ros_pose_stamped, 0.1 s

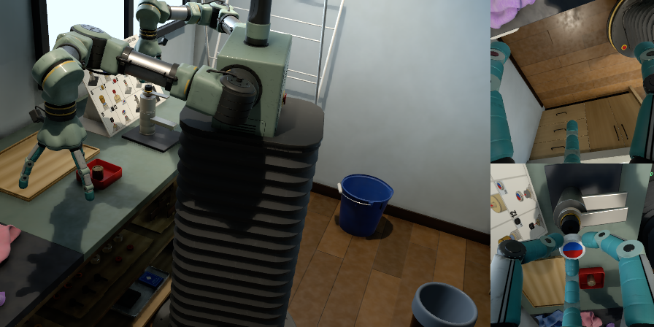R 433 -361 1038, 0 0 -100, -60 80 0, 26, tips 0 -20 146, 19 10 146, -19 11 146. L 347 492 1138, 0 0 -100, 0 -100 0, 142, tips 0 82 147, 71 -41 147, -71 -41 147. Base. Camera -110 1422 1786, 7 -86 -50, -98 -15 11
right_pose: {position: {x: 0.4329, y: -0.3609, z: 1.0380}, orientation: {x: -0.317, y: 0.949, z: 0.001, w: 0.003}}
right_gripper: {position: 0.0265}
right_thumb: {thumb_x: 0.0000, thumb_y: -0.0202, thumb_z: 0.1459}
right_index: {index_x: 0.0186, index_y: 0.0103, index_z: 0.1460}
right_middle: {middle_x: -0.0193, middle_y: 0.0109, middle_z: 0.1458}
left_pose: {position: {x: 0.3473, y: 0.4920, z: 1.1380}, orientation: {x: 1.000, y: 0.000, z: -0.001, w: 0.000}}
left_gripper: {position: 0.1421}
left_thumb: {thumb_x: 0.0000, thumb_y: 0.0820, thumb_z: 0.1466}
left_index: {index_x: 0.0711, index_y: -0.0410, index_z: 0.1465}
left_middle: {middle_x: -0.0711, middle_y: -0.0410, middle_z: 0.1465}
base: {forward: 0.0000, left: 0.0000, turn_left: 0.000}

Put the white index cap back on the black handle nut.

right_pose: {position: {x: 0.4312, y: -0.3747, z: 1.0243}, orientation: {x: -0.317, y: 0.948, z: 0.000, w: 0.002}}
right_gripper: {position: 0.0115}
right_thumb: {thumb_x: 0.0000, thumb_y: -0.0058, thumb_z: 0.1391}
right_index: {index_x: -0.0021, index_y: -0.0011, index_z: 0.1350}
right_middle: {middle_x: 0.0014, middle_y: 0.0000, middle_z: 0.1349}
left_pose: {position: {x: 0.3475, y: 0.4921, z: 1.1378}, orientation: {x: 1.000, y: 0.000, z: -0.002, w: 0.000}}
